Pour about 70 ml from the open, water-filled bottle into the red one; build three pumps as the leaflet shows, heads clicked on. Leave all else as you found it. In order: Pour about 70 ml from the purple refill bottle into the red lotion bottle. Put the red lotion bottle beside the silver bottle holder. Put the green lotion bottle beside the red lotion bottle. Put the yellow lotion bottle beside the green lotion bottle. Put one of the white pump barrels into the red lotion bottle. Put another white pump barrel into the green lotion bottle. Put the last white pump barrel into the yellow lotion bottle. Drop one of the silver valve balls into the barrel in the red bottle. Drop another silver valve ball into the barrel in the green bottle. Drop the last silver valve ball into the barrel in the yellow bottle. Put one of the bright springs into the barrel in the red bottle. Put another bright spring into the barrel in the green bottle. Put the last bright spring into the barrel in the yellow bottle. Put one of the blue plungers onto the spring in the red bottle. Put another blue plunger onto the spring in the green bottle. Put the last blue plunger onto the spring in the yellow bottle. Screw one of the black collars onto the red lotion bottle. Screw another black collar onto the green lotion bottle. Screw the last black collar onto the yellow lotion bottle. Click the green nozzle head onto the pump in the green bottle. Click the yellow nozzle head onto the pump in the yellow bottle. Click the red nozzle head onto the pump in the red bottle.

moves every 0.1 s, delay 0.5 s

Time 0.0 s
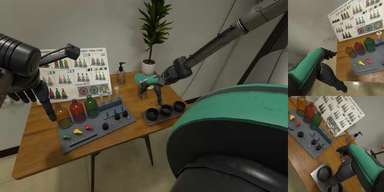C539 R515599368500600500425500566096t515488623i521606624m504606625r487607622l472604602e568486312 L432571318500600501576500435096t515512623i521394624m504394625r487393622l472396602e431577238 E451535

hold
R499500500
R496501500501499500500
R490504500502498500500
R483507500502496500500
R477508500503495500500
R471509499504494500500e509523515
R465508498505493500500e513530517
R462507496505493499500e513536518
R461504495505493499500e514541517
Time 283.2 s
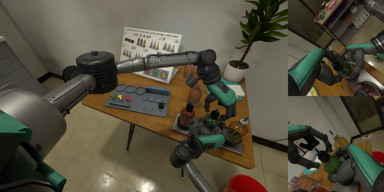C545 R563617324534526590594501465054t515508624i524577625m507578625r490543556l478542551e563605217 L563603324503600501422502563040t515481624i524426625m507426625r490460566l478461559e466548322 E527539

L499501499500456500500e502515499
L499500499500452500500
L500499499501450501500
L501499499501449501500
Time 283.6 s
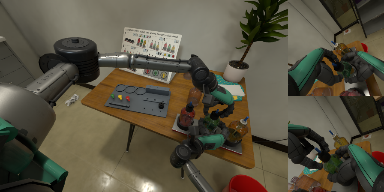C545 R563617324534526590594501465054t516508624i524577625m507578625r490543556l478542551e563605217 L562603325502600503400502508040t515481624i524426625m507426625r490460566l478461559e455540325 E527539

L501500500501449501500
L500500500501449501500e543507487
Rt500515499 L500500499501449501500e546501484
L500499498501454501500t500495500i500504500m500505500
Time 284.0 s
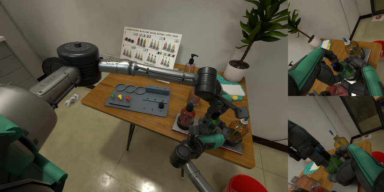C545 R563617324534526590594501465054t516508624i524577625m507578625r490543556l478542551e563605217 L562603324501600503411502455040t515481624i524426625m507426625r490460566l478461559e455543325 E527539

L500500498500464502500
L499500499500477502500t500495500i500504500m500505500
L499500499500489501500t500501500i500504500m500505500
Li500504500m500505500
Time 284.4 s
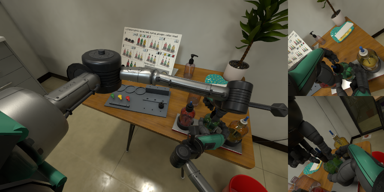C545 R563617324534526590594501465054t516508624i524577625m507578625r490543556l478542551e563605217 L562603324499600503471503404040t515481624i524426625m507426625r490460566l478461559e469547321 E527539

Li500504500m500505500
Li500504500m500505500
L500500500i500504500m500505500
L500500500500506500500i500504500m500505500e495495504
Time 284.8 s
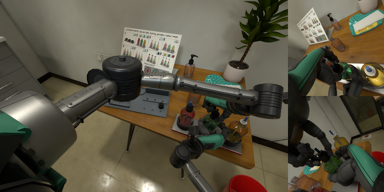C545 R563617324534526590594501465054t515508624i524577625m507578625r490543556l478542551e563605217 L562603324497600502515503401031t514477624i524430625m507431625r490460566l478461559e483549316 E527539

L500500500500516500500i500504500m499500500
L499500500499529500500t501498500i500499500m500501500
L499501501499541500500t501493499i500501499m500503498
L499500501499549500500t501489498i499504499m500505498r500500497l501499498e458490517
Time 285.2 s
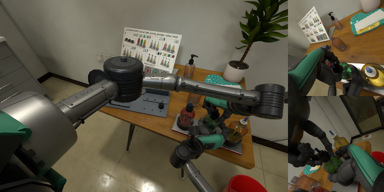C545 R563617324534526590594501465054t515509624i524577625m507579625r490543556l478542551e563605217 L562603324497600502516503401027t514478624i524436625m507438625r490460566l478461559e484549315 E527539

L500500501500552500500t501486497i499507498m499506497
L500500500499552499500r500500497l501500497e458491511
L500499500499552499500t500487497i499508498m500506498r500500497l500500498
L500499501499549499500l500500498
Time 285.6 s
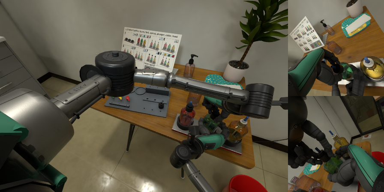C545 R563617324534526590594501465054t516509624i524577625m507579625r490543556l478542551e563605217 L562603324497600503487502401025t515478624i524437625m506439626r490460566l478461559e478547318 E527539

L500499501499545499500r500500497l500500498e482488503
L500499502499542499500t499488497r500500497l500499498
L500499502499539499500
L501499502499538499500r500499498l500499498
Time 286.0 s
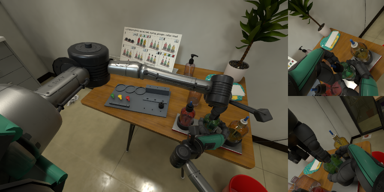C545 R562617324534526590594501465054t515509624i524577625m507579625r490543556l478542551e563605217 L562603324499600504424502435021t516475624i524436625m506441624r490460563l479460557e462543324 E527539

L501499502499540499500
L500499501499544500500
L500500500499546500500t499489498r499499499l500499498
L501499499499540500500
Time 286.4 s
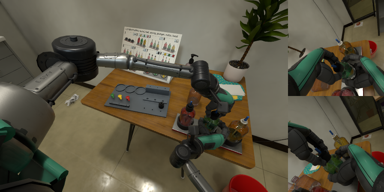C545 R562616324534526590594501465054t515508624i524577625m507578625r490543556l478542551e563605217 L562603324501600504400502494021t516475624i524436626m506441625r490460559l479460554e454539325 E527539

L501499499499529500500
L500499500500516500500i498509497r500499499
L499499500
hold
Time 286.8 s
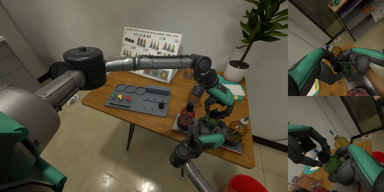C545 R562616324534526590594501465054t515508624i524576625m507578625r490543556l478542551e563605217 L563603324503600502414502551021t516475624i524436626m506441625r490459558l478459552e458546324 E527539

hold
L500499501500509501500
L500499501500519501500
L500499500500524501500
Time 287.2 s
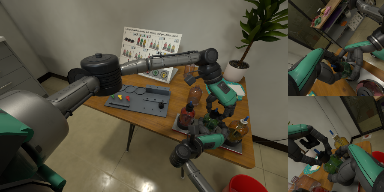C545 R562616324534526590594501465054t515508624i524576625m507578625r490543556l478542551e563604217 L563603324505600500437503578021t515475624i524436626m506441625r490458556l478458551e468549321 E527539

L500499500500523500500
L500498500500515500500
hold
hold
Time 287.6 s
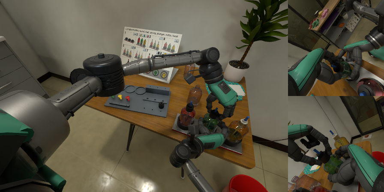C545 R562616324534526590594501465054t515508624i524576625m507578625r490543556l478542551e563604217 L563603324504600500444503583021t515475624i523436626m506441625r490458556l478458551e470549321 E527539

Lt497489497m500505498r500499500
L499499500t498492498i500508498m500503499
Lt499497500i500503500m500501500r500500499e500495500
Lt501501500i500499500m500499500r500501500
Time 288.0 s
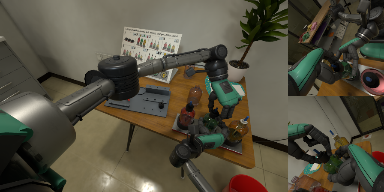C545 R562616324534526590594501465054t515508624i524576625m507578625r490543556l478542551e563604217 L563603324504600498466503594021t517475624i523435626m506441625r490458556l478458551e481549317 E527539

Lt501502500i499499500
Lt501503500i499499499m500499499
Lt500503500i500499499m500498499
Lt500506500i500496499m500493499r500500501l500501501
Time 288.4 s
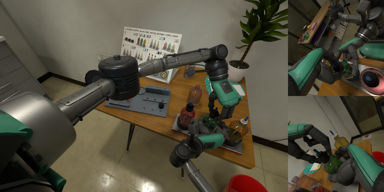C545 R562616324534526590594501465054t515508624i524576625m507578625r490543556l478542551e563604217 L563603324504600498467503594021t516474624i524435626m506441625r490457556l478458551e481549316 E527539

Lt499506500i500493500m500486500r500501502l501503503
Lt499503500i500494500m500485500r500501506l500501504
Lt499500500i500497500m500492500r500501505l500501503
Li500501500m499500500l501501506
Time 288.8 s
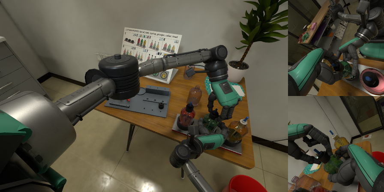C545 R562617324534526590594501465054t515508624i524576625m507578625r490543556l478542551e563605217 L563604324504600498467503594026t517477624i523432626m506439625r490458556l478458551e481548316 E527539

Lm500503500r500500502l501501504
L500500500500498500500t500499500r500500502l501500504
L500500500500490500500r500500502
L499500500500480500500r500500502l500500501
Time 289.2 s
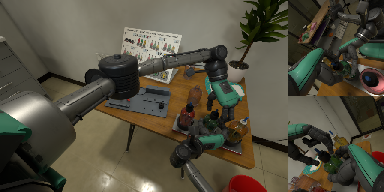C545 R563617324534526590594501465054t515508624i524576625m507578625r490543556l478542551e563605217 L563603324504600498467503594042t516482624i523425626m506424625r490459560l478460554e481548317 E527539

L499500500500467500500r500500502
L499500500500457500500e454499516
L498500500500452500500
L498500500500453500500t500497500i500503500m500502500
